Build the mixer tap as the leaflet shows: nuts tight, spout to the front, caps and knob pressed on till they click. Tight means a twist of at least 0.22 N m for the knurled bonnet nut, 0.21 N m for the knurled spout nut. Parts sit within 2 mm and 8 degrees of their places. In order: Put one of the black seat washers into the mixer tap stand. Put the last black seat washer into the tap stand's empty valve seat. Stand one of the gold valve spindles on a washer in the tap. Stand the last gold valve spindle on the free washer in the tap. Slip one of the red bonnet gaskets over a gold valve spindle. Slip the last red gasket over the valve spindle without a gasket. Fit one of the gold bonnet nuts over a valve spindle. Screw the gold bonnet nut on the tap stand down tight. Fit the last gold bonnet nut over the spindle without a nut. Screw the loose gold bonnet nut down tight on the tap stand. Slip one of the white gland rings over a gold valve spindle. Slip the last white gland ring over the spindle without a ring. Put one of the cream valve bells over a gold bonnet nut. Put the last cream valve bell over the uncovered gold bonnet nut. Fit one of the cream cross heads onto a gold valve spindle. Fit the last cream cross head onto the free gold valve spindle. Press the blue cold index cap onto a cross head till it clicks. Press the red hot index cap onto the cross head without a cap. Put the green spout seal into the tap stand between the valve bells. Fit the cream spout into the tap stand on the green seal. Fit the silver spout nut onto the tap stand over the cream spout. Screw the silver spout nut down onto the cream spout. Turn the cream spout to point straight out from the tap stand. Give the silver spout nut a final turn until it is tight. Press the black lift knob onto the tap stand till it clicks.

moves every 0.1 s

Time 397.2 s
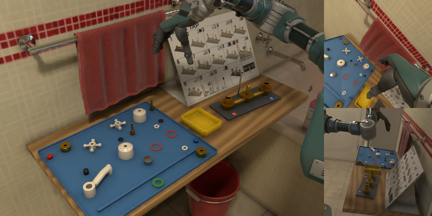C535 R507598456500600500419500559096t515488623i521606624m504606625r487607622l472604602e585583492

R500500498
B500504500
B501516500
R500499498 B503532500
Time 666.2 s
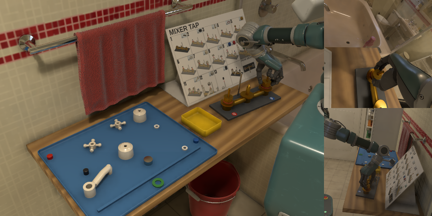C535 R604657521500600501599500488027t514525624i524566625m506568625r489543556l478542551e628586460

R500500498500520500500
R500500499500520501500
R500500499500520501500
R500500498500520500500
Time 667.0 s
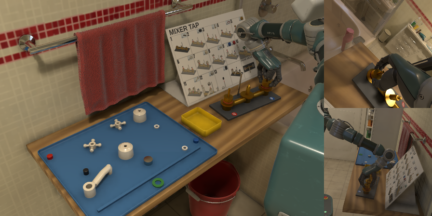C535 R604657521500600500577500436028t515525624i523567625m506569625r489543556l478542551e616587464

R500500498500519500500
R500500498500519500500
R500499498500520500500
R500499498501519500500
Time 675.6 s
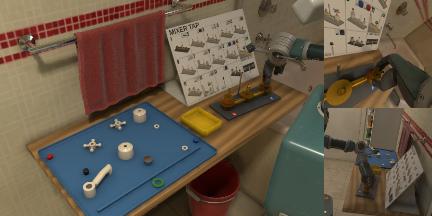C535 R604657521500600500531500595028t514524624i524567626m506567625r490543556l478541551e656598438

R500500498500520500500i499493498
R500499498500520500500
R500499498500520500500
R500499498500520500500
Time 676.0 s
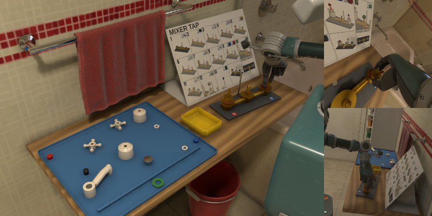C535 R604657521500600501557500582028t515524624i524567625m506567625r490543556l478541551e651595443

R499499498499520500500
R500499499499520500500
R500500499500520500500
R500500498500520499500
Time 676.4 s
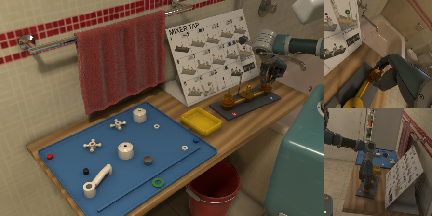C535 R604657521500600500577500563028t515524624i524567625m506567625r490543556l478541551e645593449

R500500498500519499500
R500500499500519500500
R500499498500520500500
R500499498500520500500
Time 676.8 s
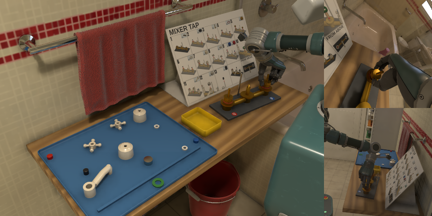C535 R604657521500600500592500540028t515524624i524567625m506567625r490543556l478541551e639591453

R500499499500520500500e482492511
R500499499500520500500e482491511
R500499498500520500500e482493510
R500499498500520500500t502509498
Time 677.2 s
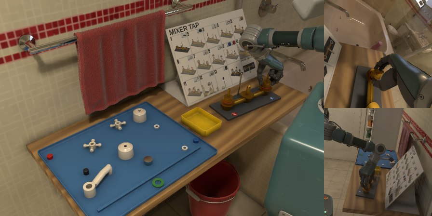C535 R604657521500600500599500512028t515524624i524567625m506567625r490543556l478541551e632588457

R500499498500520500500
R500499498500520500500
R500499498500519500500
R499499498500519500500
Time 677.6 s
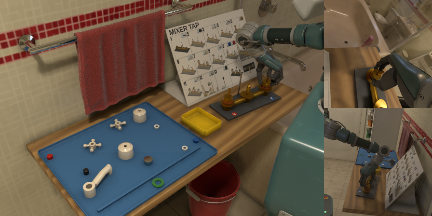C535 R604657521500600500599500485028t515524624i524567625m506567625r490543556l478541551e627587460

R500499498500520500500
R500499498500520501500
R500499498500520500500
R500499499500520500500
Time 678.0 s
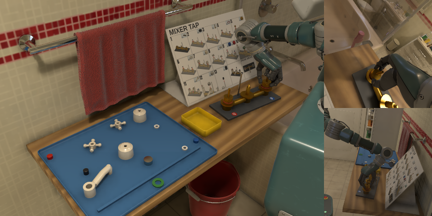C535 R604657521500600500591500458028t515524624i524567625m506566625r490543556l478541551e621587462

R500499499500520500500t501511498
R500499498500520500500
R500499498501519500500
R500499498501519500500
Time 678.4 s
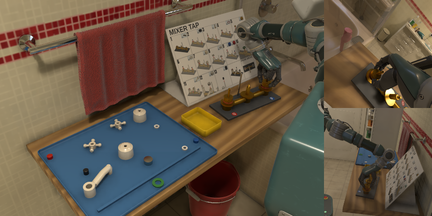C535 R604657521500600500575500434028t515524624i524567625m506567625r490543556l478541551e616588464

R500499498500520500500
R500499498500520500500
R500499498500519500500e483500505
R500499498500518501500
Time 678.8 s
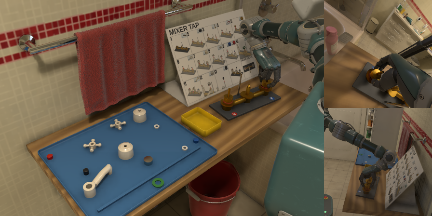C535 R604657521500600500555500416028t515524624i524567625m506566625r490543556l478541551e611589465

R500498498500514500500
R500499498500510500500
R500499498500505500500
hold
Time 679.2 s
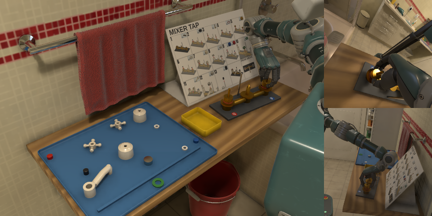C535 R604657521500600500541500409028t515524624i524567625m506567625r490543556l478541551e608590466

hold
R500499498501500500500
hold
hold
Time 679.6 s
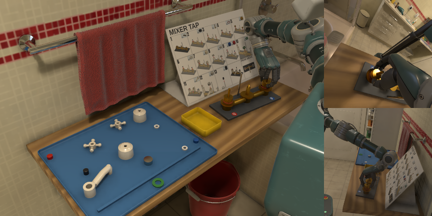C535 R604657521500600500541500409028t515525624i524567625m506567625r490543556l478541551e608590466

Rm501494498
hold
Rt501507498i499495499m500496498
R500499498500500500500t500502500i500499500m499499500
Rt500499500i500501500m499501500
Rt500498500i500501500m500501500
Rt500498500i500502500m500502500
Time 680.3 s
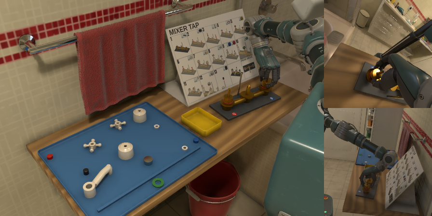C535 R604657521500600500541500409031t515523624i525569626m506569626r490543556l478541551e608590466

Rt500497500i500502500m500502500
Rt500494500i499507500m500508500r500499502l500499501
Rt500495500m500507500r500500504l500499504
Rm500505500r500499504l500499503
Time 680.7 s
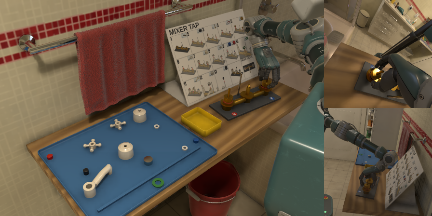C535 R604657521500600500541500409043t515518624i524576626m506576626r490543559l478540554e608590466

Rr500497504l501499506
R501499497500499500500r500497504l501499504
R500499497500496500500r500499504l501499504
R500499497500491500500r500501503l500500502
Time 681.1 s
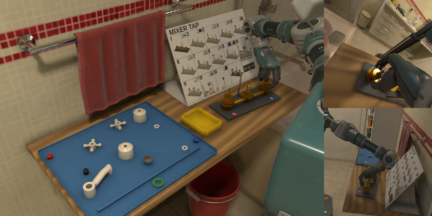C535 R604657521500600500544500410045t515517624i524577626m506577626r490540564l479539559e608589466

R500499497500486500500r500500502
R501499497500481500500r500500502
R500499497500476500500
R500499498500471500500
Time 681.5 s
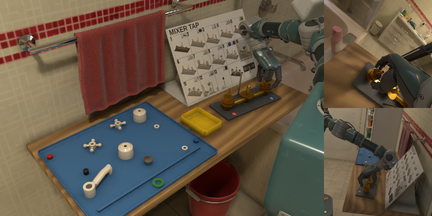C535 R604658521500600500568500427045t515517624i524577626m506577626r490540566l479539559e613587465

R500498498500467500500
R500498498501465500500
R500499498501464500500
R500500498500463500500
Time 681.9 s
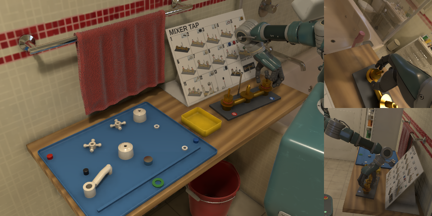C535 R604657521500600500595500468045t515517624i524577626m506577626r490540566l479539559e622586462

R500499498500463500500
R500499498500463500500
R500499498500463500500
R501499498500464500500
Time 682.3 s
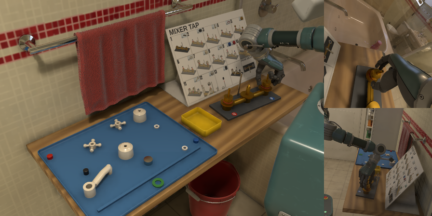C535 R604657520500600500598500520045t515517624i524577626m506577626r490540566l479539559e633588457

R501499499501464500500
R500499499501463500500
R500499499500463500500m501499500
R500499499500463500500e528513477
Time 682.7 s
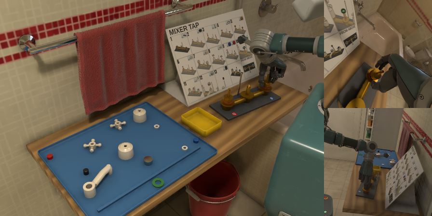C535 R604657521500600500575500566044t515517624i524577626m506576626r490540566l479539559e644591449

R501500498500463500500e527514475
R501500498500463500500e525513475
R500499498500464501500
R500500498501465501500
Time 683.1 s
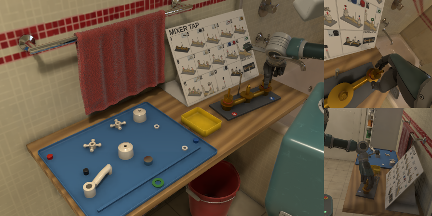C535 R604657520500600500533500595044t515517624i524577626m507576626r490540566l479539559e654596440

R500499499501468501500
R500499499500472500500e511505486
R500499500500477500500
R500499500500481501500
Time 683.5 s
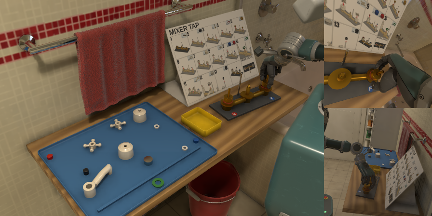C535 R604657521500600500495500600044t515517624i524577626m507576626r490540566l479539559e659598434

R500499500500487501500
R499499500500491500500
hold
hold
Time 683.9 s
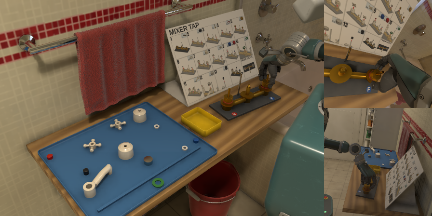C535 R604657521500600500484500599044t515517624i524577626m507576626r490540566l479539559e660597432

Rt500501500i500498500m500498500
Rt500505500i500494500m500494500
hold
Rt500505500i500494500m500494500
Rt500504500i500494500m500494500
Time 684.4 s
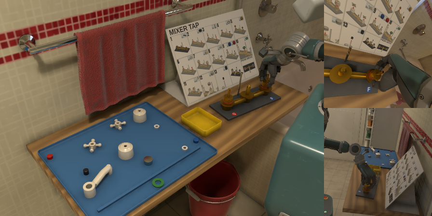C535 R604657521500600500485500599034t515521624i524571626m507570626r490540566l479539559e660598432

Rt500504500i500494500m500494500
Rt500499500i500494500m500499500
Rt500502500i500498500m499497499
Rt501507499i499497499m499495498r500500499l500500499
Rt501512498i499495498m500494498r500500497l501500497
Rt501509498i499496498m500495498
